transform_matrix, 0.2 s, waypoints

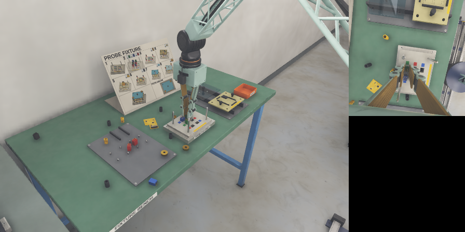R 882 -216 61, 0 0 -100, -100 -1 0, 17. Base. Camera 277 534 710, 55 -60 -57, -73 -68 1
matrix: 0.013 -1.000 0.002 0.882 -1.000 -0.013 -0.003 -0.216 0.003 -0.002 -1.000 0.061; gripper: 0.017
base: 0.000 0.000 0.000

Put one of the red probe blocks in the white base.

matrix: 0.013 -1.000 0.003 0.882 -1.000 -0.013 -0.003 -0.216 0.003 -0.003 -1.000 0.079; gripper: 0.028
